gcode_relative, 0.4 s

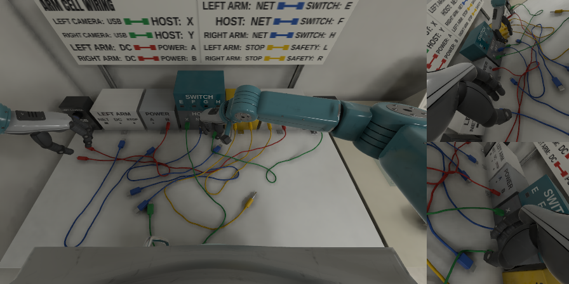R 490 5 73, 6 -5 -100, 61 79 -1, 28, tips 15 25 124, 24 68 126, 6 69 125. L 370 363 172, 0 0 -100, -64 77 0, 28, tips 15 -26 124, 24 -68 125, 6 -68 126. Base. Head 0 55. Camera 125 0 547, 57 0 -82, 0 -100 0

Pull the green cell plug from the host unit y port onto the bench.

T1 G91 G1 X31.6 Y-7.4 Z1.6 A-0.2 B-0.7 C17.0 S28.3
T2 G91 G1 X0.0 Y0.0 Z0.0 A0.0 B0.0 C0.0 S27.8
